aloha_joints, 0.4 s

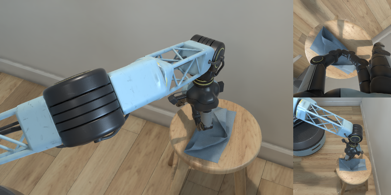R joints 26 60 54 83 -53 65 -49, 833 52 494, 0 -4 -100, 6 100 -4, 0, tips 0 -11 175, 30 103 174, 0 6 177, -30 104 172. Torso joints 80. Camera 422 -649 1480, 22 64 -73, 94 -35 -3
[0.462, 1.042, 0.943, 1.447, -0.925, 1.138, -0.847, 0.00, 0.000, -0.011, 0.175, 0.030, 0.103, 0.174, 0.000, 0.006, 0.177, -0.030, 0.104, 0.172, 0.080]

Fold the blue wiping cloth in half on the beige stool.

[0.459, 1.037, 0.929, 1.449, -0.912, 1.122, -0.780, 0.00, 0.000, -0.009, 0.173, 0.030, 0.121, 0.161, 0.000, 0.003, 0.173, -0.030, 0.116, 0.164, 0.080]
